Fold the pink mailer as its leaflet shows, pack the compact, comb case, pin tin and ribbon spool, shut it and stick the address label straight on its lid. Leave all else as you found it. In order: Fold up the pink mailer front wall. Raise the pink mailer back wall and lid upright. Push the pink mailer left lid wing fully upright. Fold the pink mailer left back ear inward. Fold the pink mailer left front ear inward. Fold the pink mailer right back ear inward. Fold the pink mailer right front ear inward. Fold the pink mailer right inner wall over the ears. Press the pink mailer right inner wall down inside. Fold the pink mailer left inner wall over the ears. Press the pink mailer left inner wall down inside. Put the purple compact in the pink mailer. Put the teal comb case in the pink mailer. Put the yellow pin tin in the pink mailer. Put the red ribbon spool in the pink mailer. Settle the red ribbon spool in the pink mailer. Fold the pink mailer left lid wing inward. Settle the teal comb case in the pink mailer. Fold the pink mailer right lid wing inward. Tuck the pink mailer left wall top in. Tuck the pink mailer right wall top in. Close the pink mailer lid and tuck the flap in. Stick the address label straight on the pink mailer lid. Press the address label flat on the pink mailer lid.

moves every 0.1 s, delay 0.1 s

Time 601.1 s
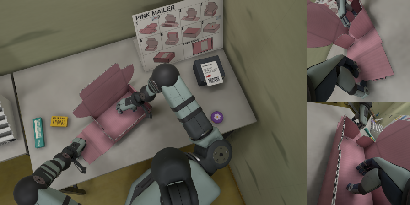C571 R469832354500600501400500491045t512511604i517570605m503568605r489569602e509720347 L418837310494600496468494406006t511487591i516474570m505463562r492466555e410725260

L503496502
L503494502
L503493502501499499500
L502492502
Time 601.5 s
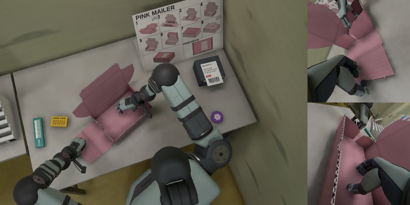C571 R469832354500600500400500491045t513511604i517570605m503568605r489569602e509720347 L418835310494600496468494405006t511487591i516474570m505463562r492466555e410723259

L502492502
L503491502
L503491502
R504509500 L503491502
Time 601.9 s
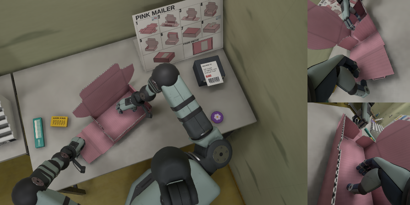C571 R469832354500600500400500491045t513511604i517570605m503568605r489569602e509720347 L418832310495600496468495405005t512487591i516474570m505463562r492466555e411720258

L503492503
L504492503
L504491503
L504492503
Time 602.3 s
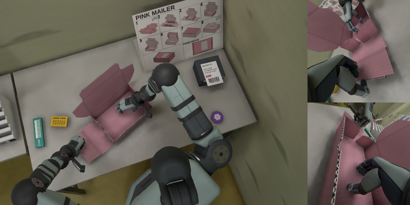C571 R469832354500600500400500491045t513510604i517570605m503568605r489569602e509720347 L419828310495600496468495405005t512486591i516474570m505463562r492466555e412718257

L504492503
L504492503
L504492503
L504492503
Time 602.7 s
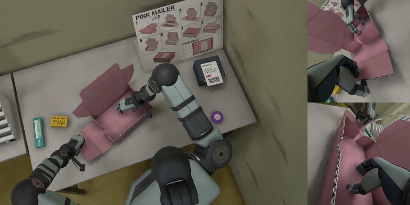C571 R469832354500600500400500491045t513511604i517570605m503568605r489569602e509720347 L419825311495600496468495405005t512486591i516474570m505463562r492466555e413715256

L504492504
L504493504
L504494504
L503496503
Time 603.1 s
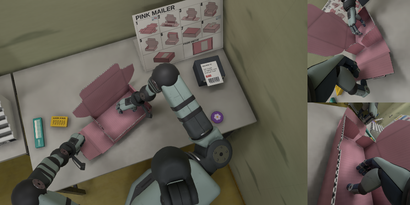C571 R469832354500600500400500491045t513511604i517570605m503568605r489569602e509720347 L420823312495600496468495405005t513486591i516474570m505463562r492466555e414713256

hold
hold
L503495504
L506490506
L506488507
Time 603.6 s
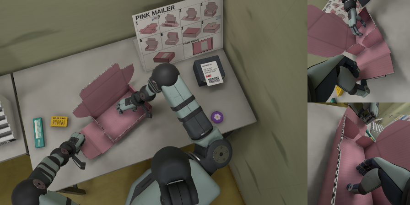C571 R469832354500600500400500491045t513510604i517570605m503567605r489569602e509720347 L421821313495600496468495405005t513486591i516474570m505463562r492466555e416711256

L506488507
L507488507
L509489507
L509490506501500500500
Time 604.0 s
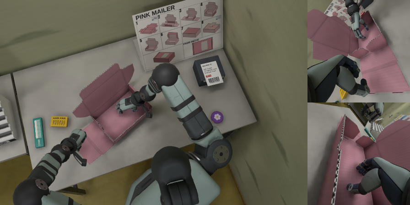C571 R469832354500600500400500491045t513511604i517570605m503568605r489569602e509720347 L423816315495600496468495405004t513485590i516474570m505463562r492466555e418708256

L508491506
L507491507
L507490507501501500500
L508491508502500499500
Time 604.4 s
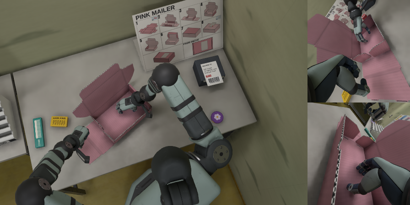C571 R469832354500600500400500491045t513511604i518570605m503568605r489569602e509720347 L426812318495600498468496405004t513485590i516474570m505463562r492466555e421705256

L509493508502500498500
L508493508
L508493508502500499500
L508494508503500499500
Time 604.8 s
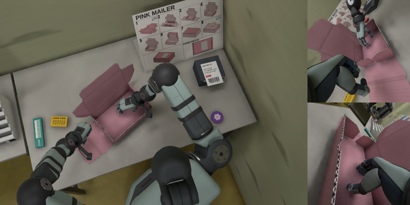C571 R469832354500600500400500491045t513511604i518570605m503568605r489569602e509720347 L430809321497600500468499405004t513485590i516474570m505463562r492466555e422704257

L508494507502500498500
L509495507502500498500
L510496508503500498500
L510498508503500498500
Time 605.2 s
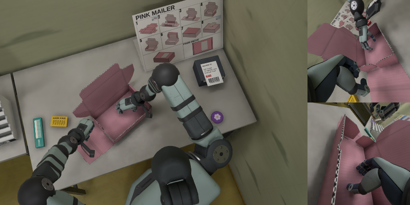C571 R469832354500600500400500491045t513511604i518570605m503568605r489569602e509720347 L434806324499600504468503405004t513485590i516474570m505463562r492466555e422704257

L510498509503500498500
L510498509503500498500
L511498509503500499500
L511499509502499499500
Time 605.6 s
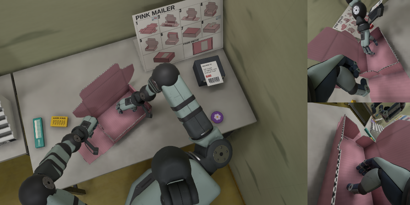C571 R469832354500600500400500491045t513511604i518570605m503568605r489569602e509720347 L438806328502600508468509406004t513485590i516474570m505463562r492466555e423705259

L511500508502499499500
L510500509
L509499508502499500500
L506499505
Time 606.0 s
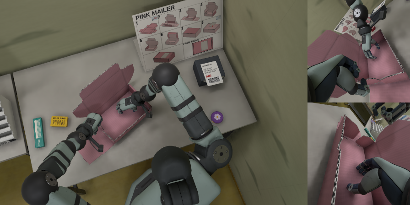C571 R469832354500600500400500491045t513511604i518570605m503568605r489569602e509720347 L442805332503599511469511405004t513485590i516474570m505463562r492466555e424706261

hold
hold
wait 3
L499500500
hold
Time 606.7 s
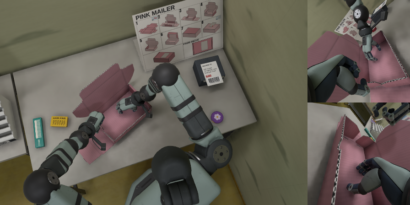C571 R469832354500600500400500491045t513511604i518570605m503568605r489569602e509720347 L443805333503599512470512405004t513485590i516474570m505463562r492466555e424706261

hold
hold
L492505492
L484510484499501499500
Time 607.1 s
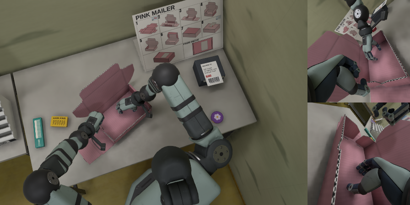C571 R469832354500600500400500491045t513511604i518570605m503568605r489569602e509720347 L442806331503599512470512405004t513485590i516474570m505463562r492466555e423706261

L479513479
L478513478
L478513477
L479514478
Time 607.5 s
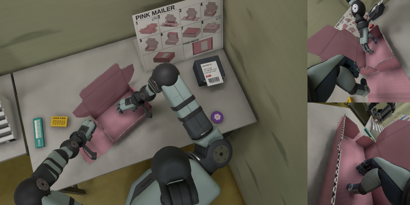C571 R469832354500600500400500491045t513511604i518570605m503567605r489569602e509720347 L432811322504599511469512406004t513485590i516474570m505463562r492466555e416709255

L479516480
L479518482
L479518482e483517487
L481519481
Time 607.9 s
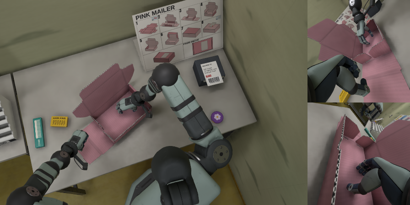C571 R469832354500600500400500491045t513511604i518570605m503567605r489569602e509720347 L423819314504599511469512406004t513485590i516474570m505463562r492466555e409715249

L483521483
L484524486
L488527489
L491528491
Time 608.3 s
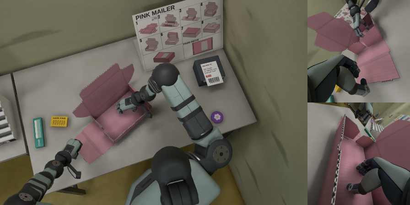C571 R469832354500600500400500491045t513511604i518570605m503567605r489569602e509720347 L416829307504599511469512406004t513485590i516474570m505463562r492466555e404724247

L496518495
L499507498
hold
hold
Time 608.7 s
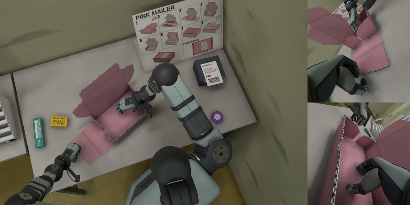C571 R469832354500600500400500491045t513511604i517570605m503567605r489569602e509720347 L415834306504599511469512406004t513485590i516474570m505463562r492466555e403728247

L501499501
hold
L502499501
L502499501
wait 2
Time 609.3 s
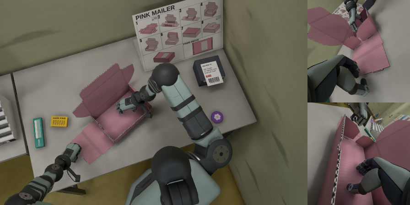C571 R469832354500600500400500491045t513511604i517570605m503567605r489569602e509720347 L415833306504599511469512406004t513485590i516474570m505463562r492466555e403727247

L502501503497501501500
L503503504494501503500
L504504504493501504500
L505504504493500505500
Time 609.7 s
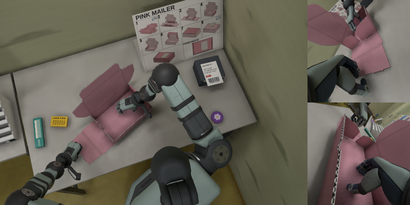C571 R469832354500600500400500491045t513511604i517570605m503567605r489569602e509720347 L416835307501600505468505405004t513485590i516474570m505463562r492466555e405726251

L504504504493500505500
L504504503494501504500
L503503502496501502500
hold
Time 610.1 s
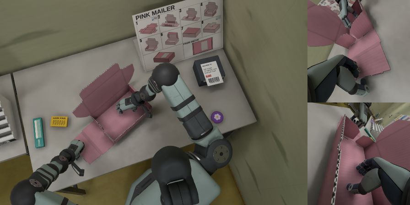C571 R469832354500600500400500491045t513511604i517570605m503567605r489569602e509720347 L417836308495600496467495406004t513485590i516474570m505463562r492466555e409724257

hold
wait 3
L501501500
hold
hold
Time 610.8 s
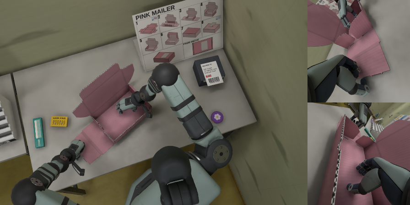C571 R469832354500600500400500491045t513511604i517570605m503567605r489569602e509720347 L417837308495600496467495406004t513485590i516474570m505463562r492466555e409724257

L500500500
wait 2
L501501501
L501502501
hold
L500502500
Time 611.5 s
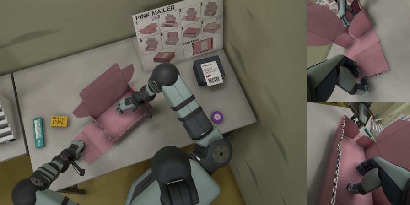C571 R469832354500600500400500491045t513511604i517570605m503567605r489569602e509720347 L417837308495600496467495406004t513485590i516474570m505463562r492466555e409725258

L501502501
L502501502
R504510500 L503501503
L503502503
L503502502
